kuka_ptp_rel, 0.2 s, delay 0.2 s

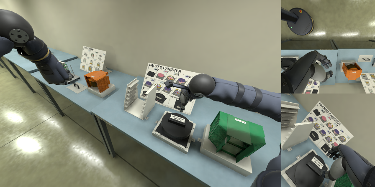R joints 76 76 -68 133 55 -96 84, 451 -343 223, 2 0 -100, 84 -55 2, 52, tips 15 13 125, 21 80 125, 4 80 125, -13 80 122, -28 83 109. L joints 108 39 -82 94 -94 89 46, 624 163 397, 89 -16 -42, 41 -7 91, 11, tips 14 -34 124, 23 -60 126, 6 -60 125, -10 -41 66, -22 -40 59. Torso joints 735. Base. Head -17 38. Camera 133 -25 609, 75 -23 -62, -29 -96 0

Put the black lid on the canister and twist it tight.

END
